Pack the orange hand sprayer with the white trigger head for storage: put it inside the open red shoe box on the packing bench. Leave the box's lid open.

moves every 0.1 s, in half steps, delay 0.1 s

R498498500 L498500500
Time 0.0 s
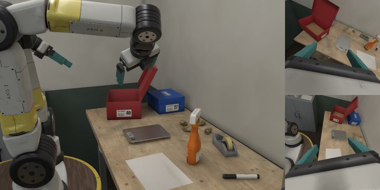C516 R493546478485562577582465545110e417502413 L409550571565563542555498417110e401509463

L506502499
L520508496
L543516491500504500500
L567524487500510498500
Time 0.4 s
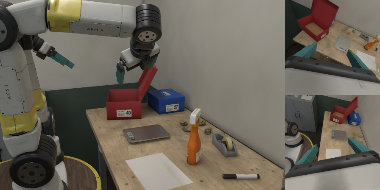C516 R494545478485562577583465545110e417502413 L414552570566563541554498416110e402510460

L586532481500518498500
L596536476502524498500
L600536473502526498500e490500497
L602536471500528498500e489496507
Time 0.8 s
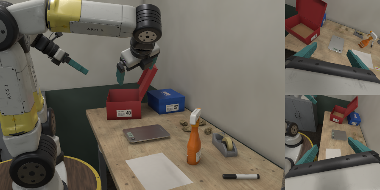C516 R494545478485562577583465545110e417502413 L435560565572562530540498408110e400511458

L601538469500528498500e483492514
R496500500 L599540467502528498500e494490519
L599540465502528498500e497488526
L599540463500528498500e490484537
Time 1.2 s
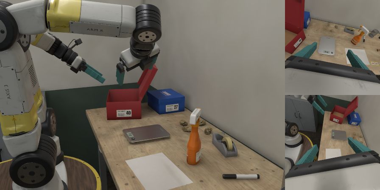C516 R494546478485562577583465544110e417502413 L458569558577562515520498402110e398509463

L596540462500528498500e485480548
L594540462502528496500e486478558
L594540460502528496500
L594540460500526498500
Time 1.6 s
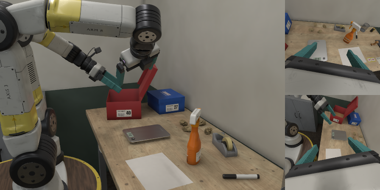C516 R493546478485562577583465544110e417502413 L480578550579561498499498400110e395504475

L594540458500526498500
L592542458502528498500
L592544456502528496500
L590544456500526496500
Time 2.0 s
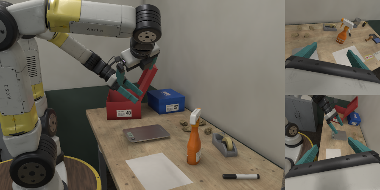C516 R493546478485562577583465544110e417502413 L501588540578561482479499402110e395500499

L590544454500526498500
L587544453502528498500
L585544453502526496500
L584546453500524496500
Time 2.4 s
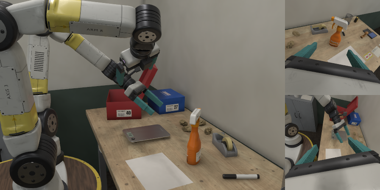C516 R493546478485562577583465544110e417502413 L520598530573560467459500409110e400506536

L576546458500518498500
L565542465
L545532473502502500500
L528522483
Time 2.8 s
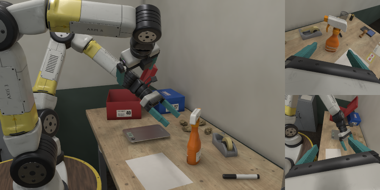C516 R494546478485562577583465544110e417502412 L534607522570559461451500413110e414517554

L515512492
L506506497
hold
hold
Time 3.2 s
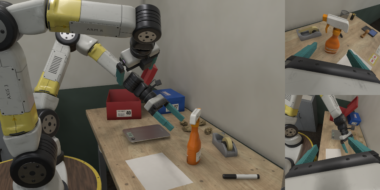C516 R493546478485562577583465545110e417502413 L537609521570560461452500412110e417519555

hold
hold
hold
L496496500
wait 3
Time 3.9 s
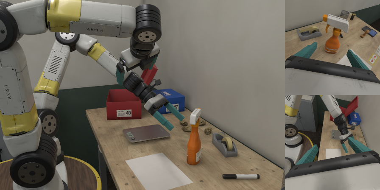C516 R493546478485562577583465545110e417502413 L537609522570560461452500412110e416518555

L503508492
L514518482
L531532473500498500500
L547544467500496500500
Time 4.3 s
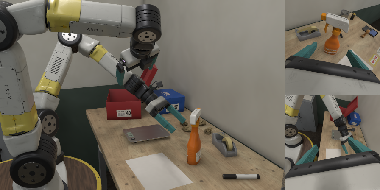C516 R493546478485562577583465545110e417502413 L540613518570560461452500412110e421523559

L555550466500496500500
L555548466500496498500
L547540473
L536530480
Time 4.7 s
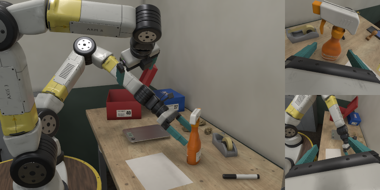C516 R494546478485562577583465545110e416502413 L552624511571559463454500411110e435538569

L525520485500500500500
L515512490
L506504495
hold
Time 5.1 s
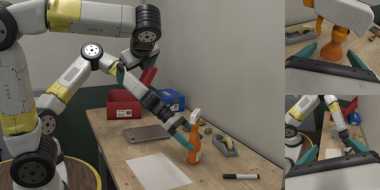C516 R493546478485562577583465545110e416502412 L556627509571559463454500411110e440542569

hold
L498498498500500500460
L498498498500500500460
L498498500500500500460
hold
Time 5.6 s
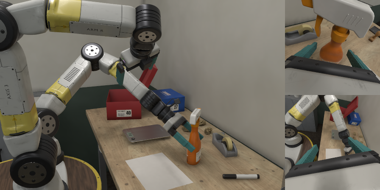C516 R493546478485562577583465545110e417502412 L556627509571559463454500411100e440542569

L498498498500500500460
L498498498500500500490
L498498498500500500490
L498488498500500500490
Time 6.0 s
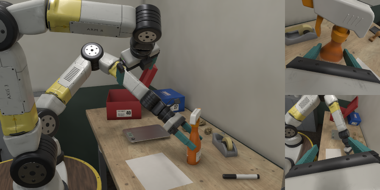C516 R493546478485562577583465545110e417502412 L556627509571560463454500411079e440541568

L498472498
L498448500
L498426498
L498418498
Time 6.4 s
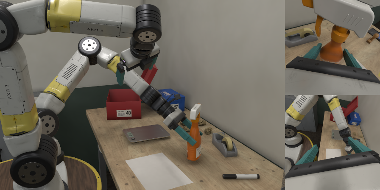C516 R493546478485562577583465545110e416502412 L556618509571560463454499411079e437529557

L498420498e477436420
L498440500e483462452
L498462502e491480471
L498480500e499492486
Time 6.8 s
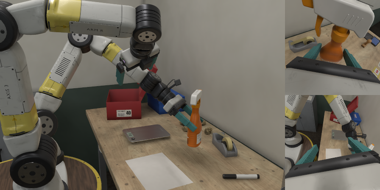C516 R493546478485562577583465545110e417502412 L556605509571560463454499411079e433518544

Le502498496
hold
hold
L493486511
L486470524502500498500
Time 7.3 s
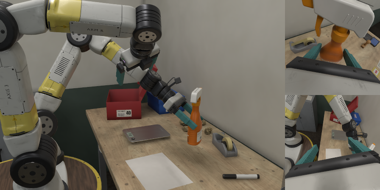C516 R494546478485562577583465545110e416502413 L556605509571560463454499411079e432517543

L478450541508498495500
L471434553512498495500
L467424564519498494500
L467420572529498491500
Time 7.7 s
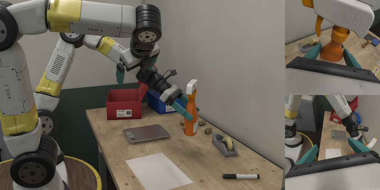C516 R493546478485562577583465545110e416502412 L552593519573560468455507411079e422510536

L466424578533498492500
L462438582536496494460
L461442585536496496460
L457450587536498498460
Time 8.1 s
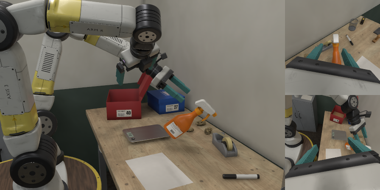C516 R493546478485562577583465545110e417502413 L544578536577562485458532415069e409505528

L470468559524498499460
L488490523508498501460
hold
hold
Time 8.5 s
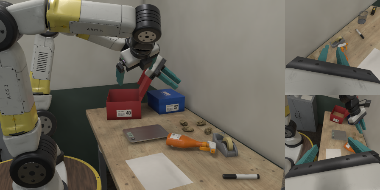C516 R493546478485562577583465545110e417502413 L540573547577563494458543420013e406504526

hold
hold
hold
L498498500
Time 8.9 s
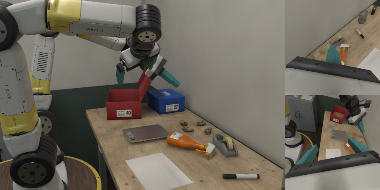C516 R493546478485562577583465545110e417502413 L540573547577563494459543420000e406504526

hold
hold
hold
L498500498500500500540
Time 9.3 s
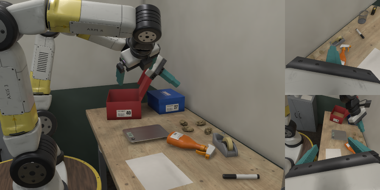C516 R493546478485562577583465545110e417502413 L540573547577563494459543420000e406504526

L494508503500500500540
L493522507498500500540
L489542511494502505540
L486562516489504509540
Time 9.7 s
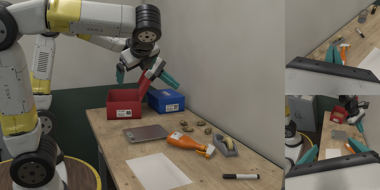C516 R493546478485562577583465545110e417502413 L539578548576564493458541419025e407505528

L482578518483506514540
L480586518478508516540
L482590516476508519540
L483592514476508519526
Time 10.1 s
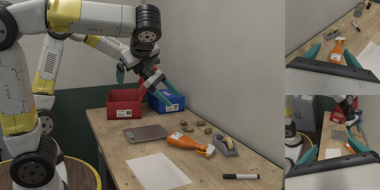C516 R493546478485562577583465545110e417502413 L535596552567571478449522417104e416509537

L489588511478506518500
L493584507480506518500
L500570498485506514500
L506556495491504507500
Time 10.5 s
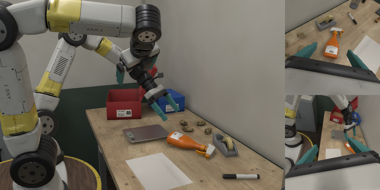C516 R494546478485562577583465545110e417502413 L534615554557574464444503417110e427518548

L507536493494500503500
L507520493
L504508496500500500500
hold
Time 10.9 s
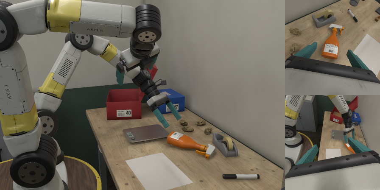C516 R493546478485562577583465545110e416502413 L536621552555574462443500418110e430521551

hold
L506504495
L513514491
L524530483
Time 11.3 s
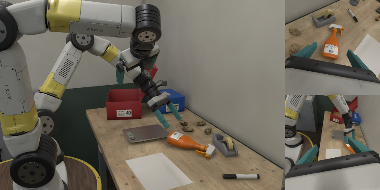C516 R493546478485562577583465545110e417502413 L537622552555574462443500418110e432522551

L532542477
L541552470
L545558467
L541556470
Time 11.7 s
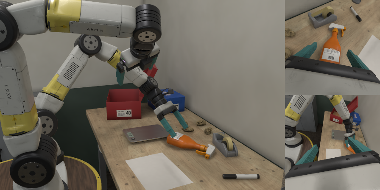C516 R493546478485562577583465545110e416502413 L546634546555574462443500418110e441529554

L533548474
L528538479e533534511
L522528484e525528509
L513518489
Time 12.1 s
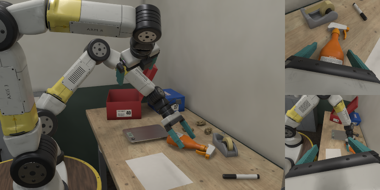C516 R493546478485562577583465545110e416502412 L553643541555574462443500418110e448536556

L507510493
L502504496
hold
hold
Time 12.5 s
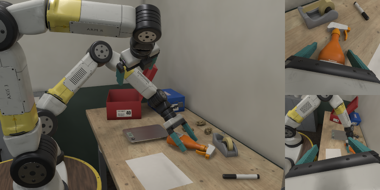C516 R493546478485562577583465545110e416502412 L554644540555574462443500418110e450537556

L498498500500502500460
L498498500500502500460
L498498500500500500460
hold
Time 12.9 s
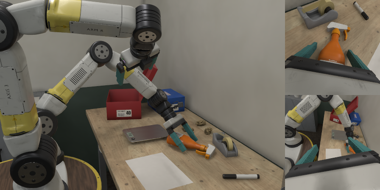C516 R493546478485562577583465545110e416502413 L554644540555574462443500418100e450537556

L498498498500500500460
L500500500500500500460
L498498498500500500490
L498488498500500500490
L498474498500500500490
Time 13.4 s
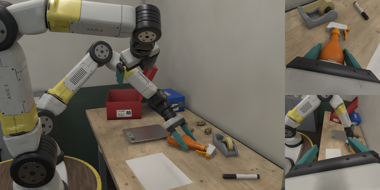C516 R493546478485562577583465545110e416502412 L554644540555574462443500418079e450537555

L500446500
L498426500
L498416500
L498420498
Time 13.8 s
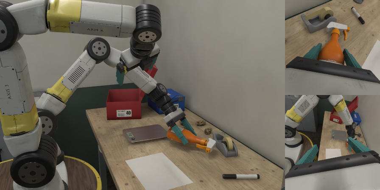C516 R493546478485562577583465545110e416502412 L554633541555574462443500418079e446530550

L498440498
L498462500
L498480500
hold
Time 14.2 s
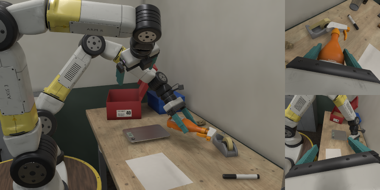C516 R493546478485562577583465545110e416502412 L554622540555574462443500418079e444526547

hold
hold
hold
L495482507
L489464513500498500500
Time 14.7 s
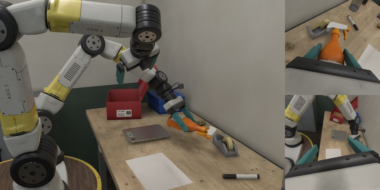C516 R494546478485562577583465545110e416502412 L554621541555574461443500418079e443525547

L482438524502494500500
L479418530500488500500
L476404539500480500500
L474400543500472500500
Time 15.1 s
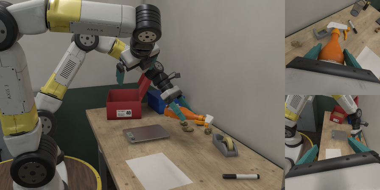C516 R493546478485562577583465545110e416502412 L550605548558574467451500413079e435518542

L475396545500468498500
L475396547500466500500
L471400551500466500500
L466406558502466500500
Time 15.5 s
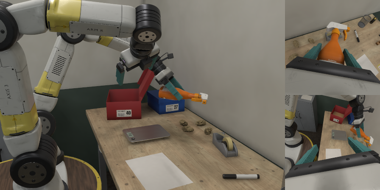C516 R493546478485562577583465545110e417502412 L545583558565574483475500403079e423510534

L459414567500466500500
L453422573500464500500
L450432582500464498500
L447440588502466498500
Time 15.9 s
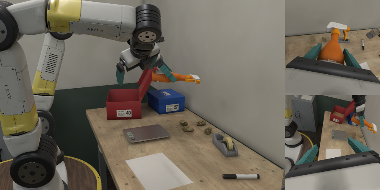C516 R493546478485562577583465545110e417502413 L535567574567574501501500400079e413506529

L443452592502466500500
L441462593500464500500
L440470595500464500500
L438478597500466500500
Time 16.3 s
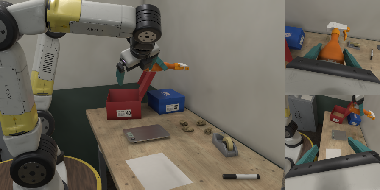C516 R493546478485562577583465545110e417502413 L523559595565574519528500404079e408505528

L436484597500466500500
L434488598502464500500
L434492598502464500500
L436494597500466500500
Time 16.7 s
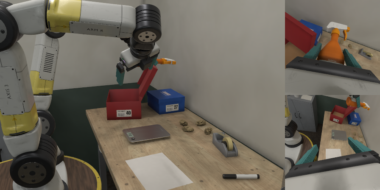C516 R493546478485562577583465545110e417502413 L509557617558574535552500415079e407505530

L436496597500466500500
L434498598502464500500
L434496596502464500500
L434500596500466500500
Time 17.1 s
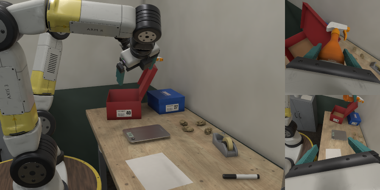C516 R493546478485562577583465545110e417502413 L495557639546574549573500432079e411507534

L433512594500466500500e546518519
L435524591502464500500e564522513
L442538583502464500500e576528512
L446556574502466500500e584536515
